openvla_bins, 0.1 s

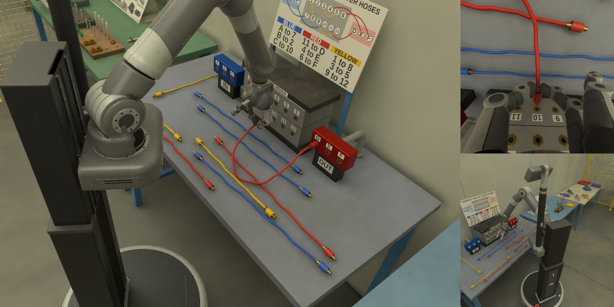R 103 -119 1508, 2 66 75, -65 -56 51, 4, tips 0 -14 175, 30 102 174, 0 14 176, -30 104 173. Base. Camera 1026, 5 -74 -67

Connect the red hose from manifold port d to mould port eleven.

134 136 126 132 131 135 0 128 128 128 128 128 128 128 128 128 128 128 128 128 128 128
